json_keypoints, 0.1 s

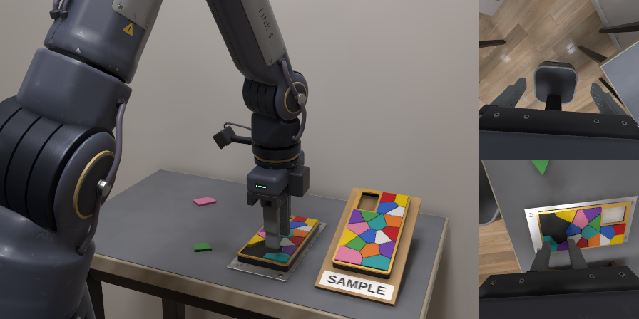R 203 -523 49, 6 -7 -100, 68 -73 9, 30. L 445 -7 251, 0 0 -100, 0 -100 0, 110. Base. Camera -485 -191 437, 88 -35 -33, -37 -93 0
{"right": {"points": [196.1, -515.4, 168.7, 186.4, -505.3, 47.0, 219.9, -541.6, 51.4]}, "left": {"points": [445.6, -7.4, 370.8, 445.4, -72.2, 250.7, 445.5, 57.8, 250.9]}, "base": [0.0, 0.0, 0.000]}

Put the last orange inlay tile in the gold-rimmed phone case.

{"right": {"points": [241.7, -536.7, 175.8, 228.4, -521.4, 54.1, 265.5, -565.2, 58.1]}, "left": {"points": [445.8, -7.7, 370.7, 445.7, -72.6, 250.7, 445.7, 57.4, 250.8]}}
